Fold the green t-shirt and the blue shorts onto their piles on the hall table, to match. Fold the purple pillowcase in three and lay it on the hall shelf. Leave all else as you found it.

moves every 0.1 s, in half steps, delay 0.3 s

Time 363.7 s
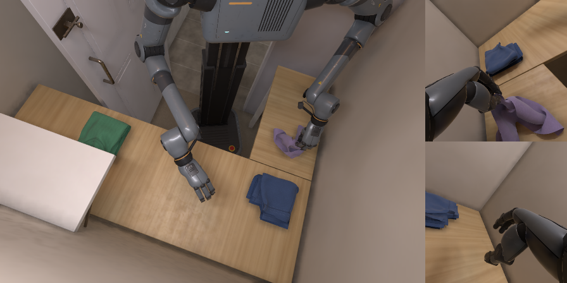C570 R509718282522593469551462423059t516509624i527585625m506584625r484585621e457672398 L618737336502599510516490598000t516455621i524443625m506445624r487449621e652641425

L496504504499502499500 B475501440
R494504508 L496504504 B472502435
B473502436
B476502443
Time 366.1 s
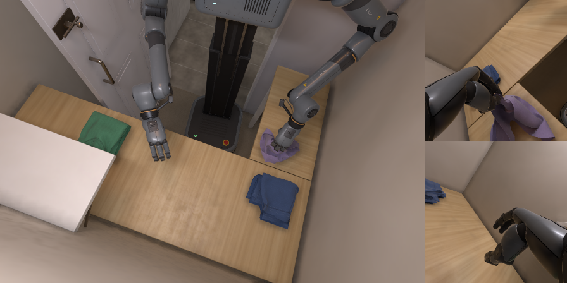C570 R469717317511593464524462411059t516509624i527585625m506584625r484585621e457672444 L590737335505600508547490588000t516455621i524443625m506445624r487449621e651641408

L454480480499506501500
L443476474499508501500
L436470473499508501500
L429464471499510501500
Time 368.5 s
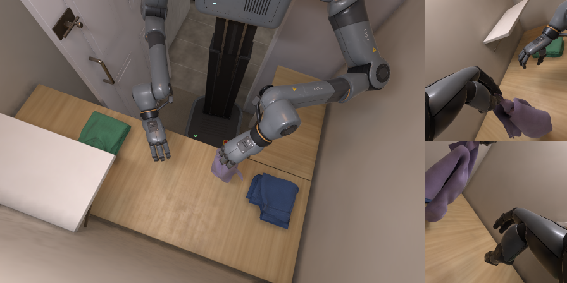C570 R469717317511593464524462411059t516509624i527585625m506584625r484585621e457672444 L527672300496600500587503550000t516455621i524443625m506445624r487450621e629640355

L488446487503518506500
L492448491503520506500
L494450497501520504500
L499450501503520503500
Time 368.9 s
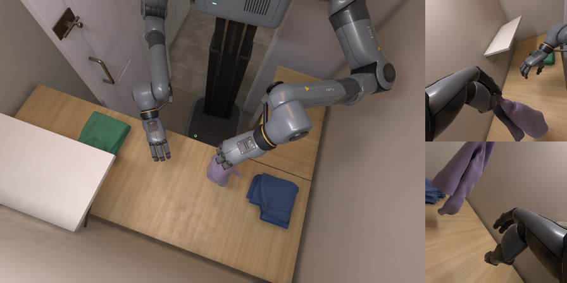C570 R469717317511593464524462411059t516509624i527585625m506584625r484585621e457672444 L523657296492600502593507537000t516455621i524443625m506445624r487450621e625633348

L500448500503520503500
L501448499501522504500
L500450497503524506500
L500450497504524504500
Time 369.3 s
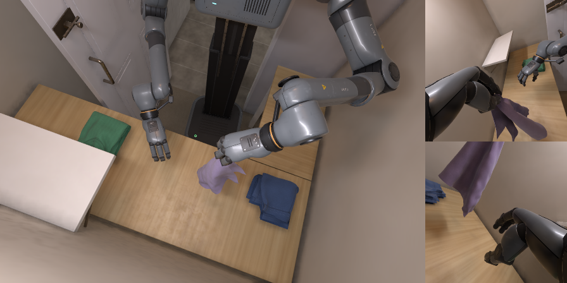C570 R469717317511593464524462411059t516509624i527585625m506584625r484585621e457672444 L522643296489599505597509520000t516455621i524443625m506445624r487450621e622626343

L500452497504524502500e477470478
L501454499503522503500e478468480
L501456499503520503500
L500462500503520503500
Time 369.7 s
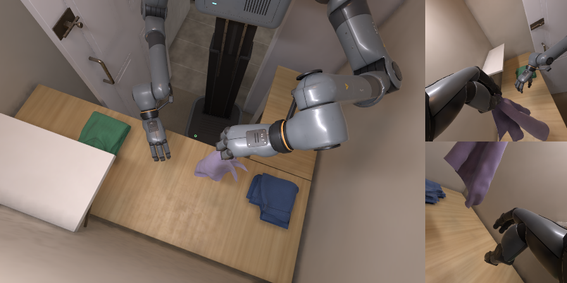C570 R469717317511593464524462411059t516509624i527585625m506584625r484585621e457672444 L522631295488599509599512505000t516455621i524443625m506445624r487450621e619623339

L500470500504518502500
L499478499503514500500
L499486499501508501500
L499494501501506501500
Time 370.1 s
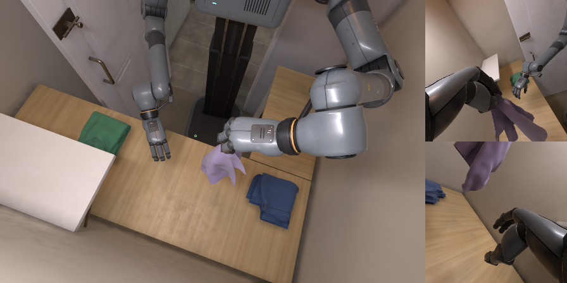C570 R469717317511593464524462411059t516509624i527585625m506584625r484585621e457672444 L522621295487598513598514489000t516455621i524443625m506445624r487450621e613617335

hold
L501506501
hold
hold
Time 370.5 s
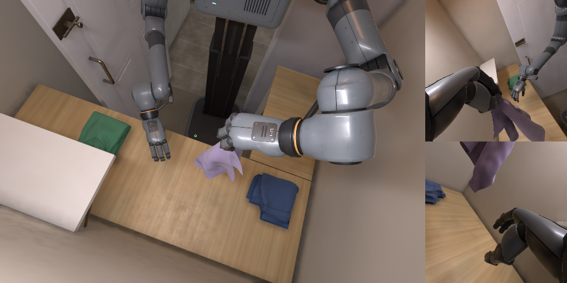C570 R469717317511593464524462411059t516509624i527585625m506584625r484585621e457672444 L522616295487598515597515483000t516455621i524443625m506445624r487450621e610614334

hold
hold
hold
hold
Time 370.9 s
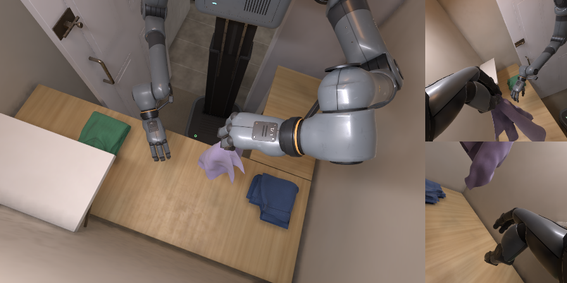C570 R469717317511593464524462411059t516509624i527585625m506584625r484585621e457672444 L522616295487598516597515483000t516455621i524443625m506445624r487450621e610614334

hold
hold
hold
hold
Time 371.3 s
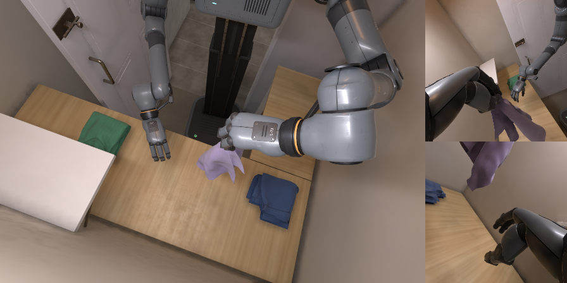C570 R469717317511593464524462411059t516509624i527585625m506584625r484585621e457672444 L522616295488598516597515483000t516455621i524443625m506445624r487450621e610614334

hold
hold
hold
hold
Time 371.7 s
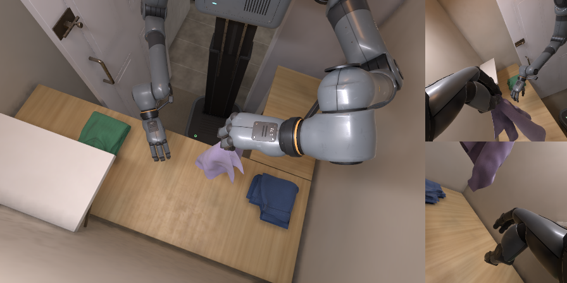C570 R469717317511593464524462411059t516509624i527585625m506584625r484585621e457672444 L522616295488598516597515483000t516455621i524443625m506445624r487450621e610614334

hold
hold
hold
hold
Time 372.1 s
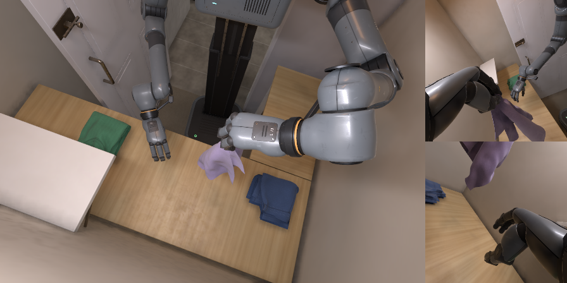C570 R469717317511593464524462411059t516509624i527585625m506584625r484585621e457672444 L522616295488598516597515483000t516455621i524443625m506445624r487450621e610614334

hold
hold
hold
hold
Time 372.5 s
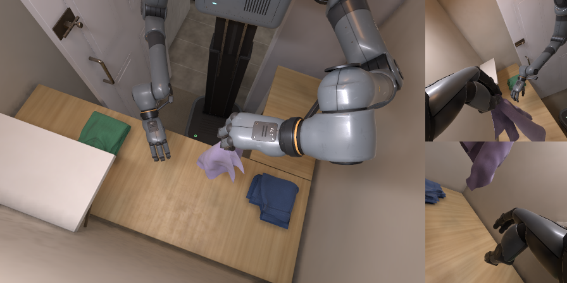C570 R469717317511593464524462411059t516509624i527585625m506584625r484585621e457672444 L522616295488598516597515483000t516455621i524443625m506445624r487450621e610614334

hold
Rt501499500m500501500r500501500
R500506500501500499500
R501504499503500497500i500501500
R503502497504498493500t500499500
R502502496506498489500m500501500r500501500
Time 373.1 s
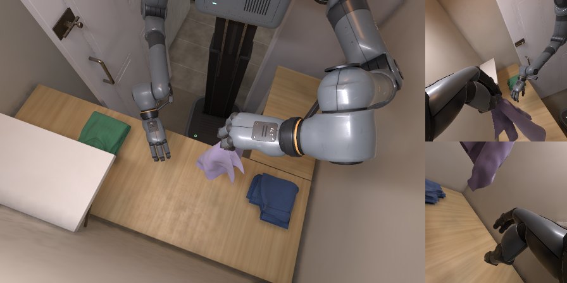C570 R469717317511593464524462411059t517509624i527585625m506585625r484585621e457672444 L522616295488598516597515483000t516455621i524443625m506445624r487450621e610614334

R500502494507498487500
R502500493510500485500t500499500i500501500m500501500r500501500
R502498493512500481500
R502496490512498478500t500498500i500501500m500501500r500501500
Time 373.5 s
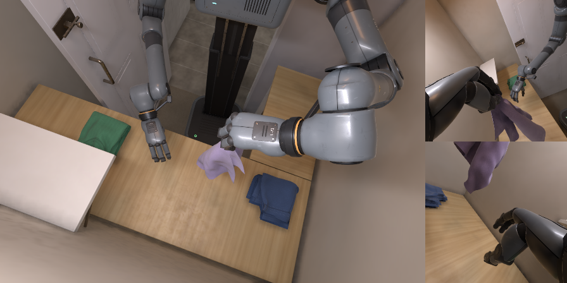C570 R470716317517593468523464409061t517508624i527585625m506586625r484586621e455671442 L522616295487598516597515483000t516455621i524443625m506445624r487450621e610614334

R502496490513498476500i500501500m500501500
R502494490515500475500t500498500i500502500m500502500r500502500
R502494490515500472500
R503494489515500472500t500498500m500502500
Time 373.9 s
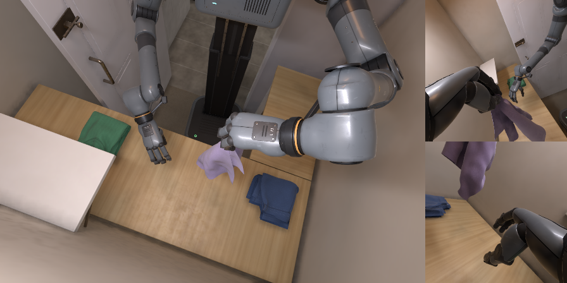C570 R471714315534591478518470406063t517507624i527586625m506587625r484587621e448670437 L522616295487598515597515483000t516455621i524443625m506445624r487450621e610614334

R503492489514500471500i500501500r500501500
R503494489515502469500i500502500r500502500
R505496490515502469500i500501500m500501500
R505494490514504468500t500498500i500501500m500502500
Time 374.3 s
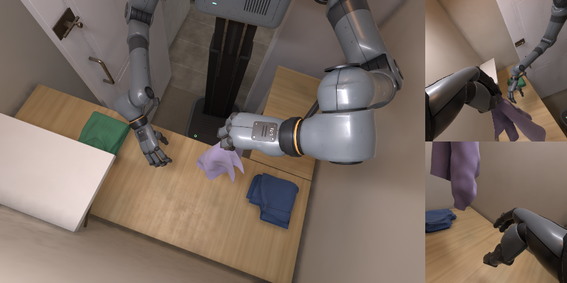C570 R473710313553584487512478403067t517505624i527588625m506589625r484588621e445668431 L522616295488598515597515483000t516455621i524443625m506445624r487450621e610614334

R505494490512504466500i500501500
R505496490511504468500i500502500r500501500
R506498492511504471500
R503496492509506472500t500499500m500501500r500502500
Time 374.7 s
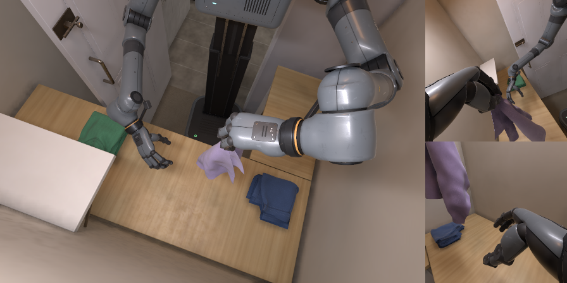C570 R474707311572569494505486401070t517503624i527589625m506590625r484590621e445668426 L522616295488598515597515483000t516455621i524443625m506445624r487450621e610614334

R504498493509506475500
R504500493509506475500t500499500i500501500m500501500
R504500493508504476500t500499500m500501500
R503500494505504479500i500501500m500501500
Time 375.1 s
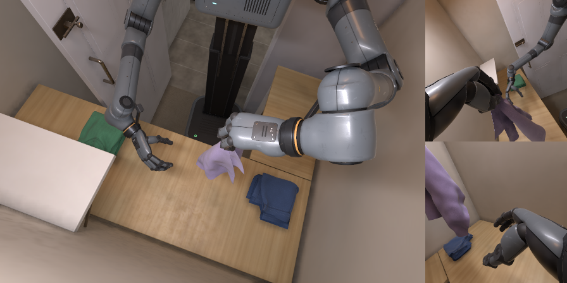C570 R476705309584554496500492400072t517503624i528591625m506591625r483591621e446669423 L522616295488598516597515483000t516455621i524443625m506445624r487450621e610614334

R504502496503504483500
R503504497505504487500
R501506499503502492500
R501506499500502494500
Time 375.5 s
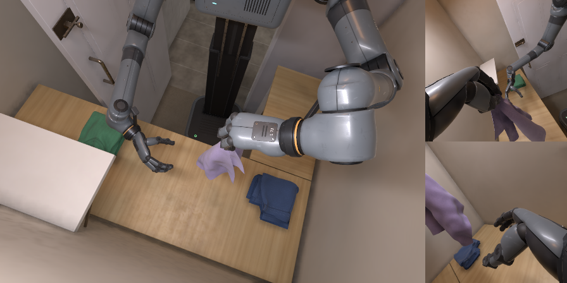C570 R477702308592539495496498400074t517502624i528592625m506592625r483592621e448669421 L522616295488598516597515483000t516455621i524443625m506445624r487450621e610614334

hold
R500508500501500499500
hold
hold
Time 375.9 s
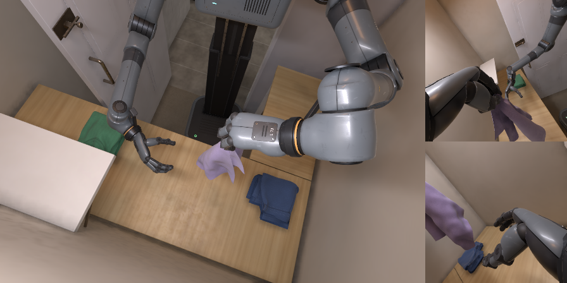C570 R478702307594533494494500400074t517502624i528592625m506592625r483592621e449670421 L522616295488598516597515483000t516455621i524443625m506445624r487450621e610614334

R506508500
R514508498499498501500
R527508497499496501500
R534508495501494501500
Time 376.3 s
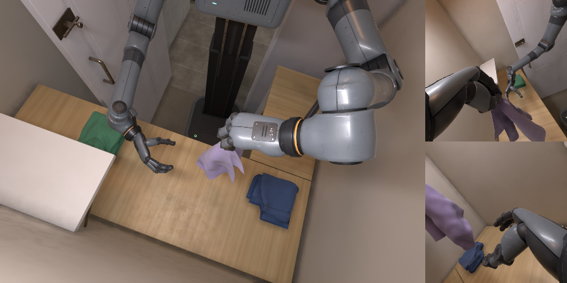C570 R478702307594533494494500400074t517502624i528592625m506592625r483592621e449670420 L522616295488598516597515483000t516455621i524443625m506445624r487450621e610614334

R541510491501492501500
R547512489499492501500
R551512490499490501500
R554510493500490503500
